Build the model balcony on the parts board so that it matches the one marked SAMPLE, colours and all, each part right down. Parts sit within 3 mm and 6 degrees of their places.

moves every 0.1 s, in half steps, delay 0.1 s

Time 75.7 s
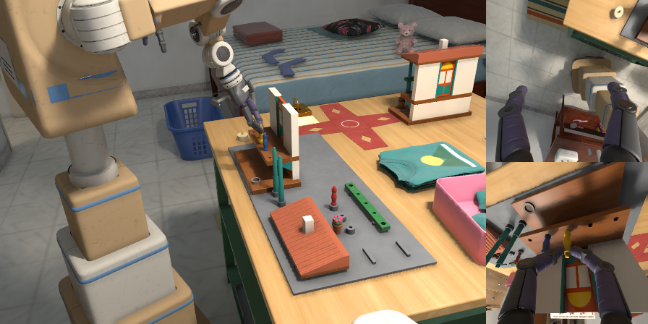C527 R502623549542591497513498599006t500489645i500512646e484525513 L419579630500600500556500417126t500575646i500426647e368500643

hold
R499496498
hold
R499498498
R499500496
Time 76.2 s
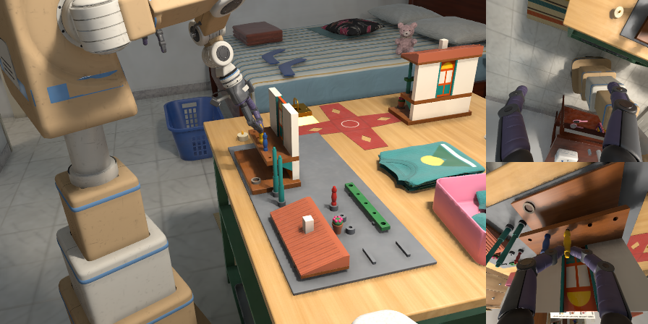C527 R502623549542591497513498599006t500489645i500512646e484524513 L419579630500600500556500417126t500575646i500426647e368500643

R499502496
R499504498
R499504498
R499502498
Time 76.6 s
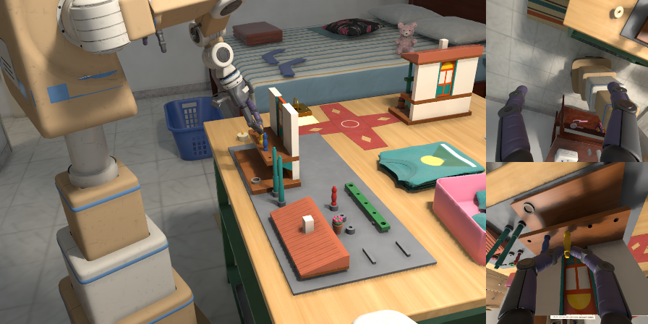C527 R502624549542591497513498599006t500489645i500512646e484525513 L419579630500600500556500417126t500575646i500426647e368500643

R499502498
R499502498
hold
R499500496
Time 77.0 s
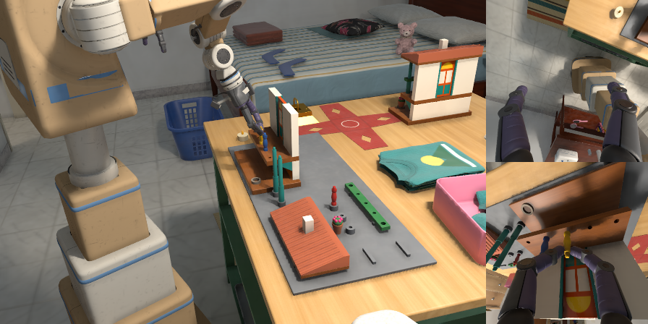C527 R502625549542591497513498599006t500489645i500512646e484526513 L419579630500600500556500417126t500575646i500426647e368500643

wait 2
Rt500513494i500481491
Rt500505498i500492497
Rt500499500i500501500
Rt500497500i500503500
Rt500496500i500504500
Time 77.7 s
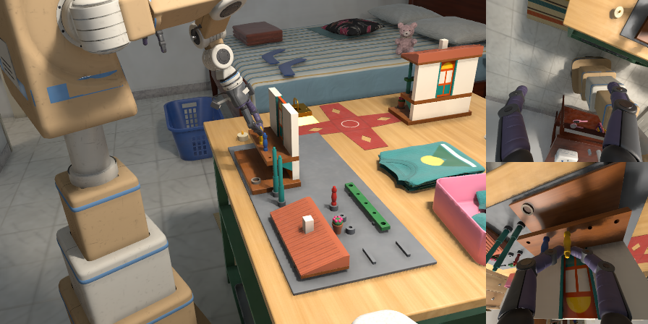C527 R502625549542591497513498599009t500487645i500513646e484526513 L419579630500600500556500417126t500575646i500426647e368500643

Rt500493500i500506500
hold
hold
Rt500499501
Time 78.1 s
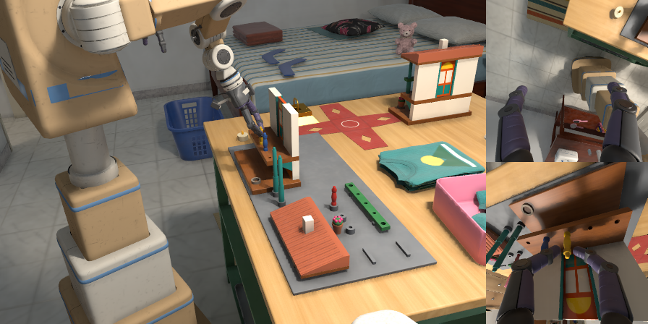C527 R502625549542591497513498599022t500480645i500519646e484526513 L419579630500600500556500417126t500575646i500426647e368500643

hold
R499496496
R499492496
R501486496
R500478494
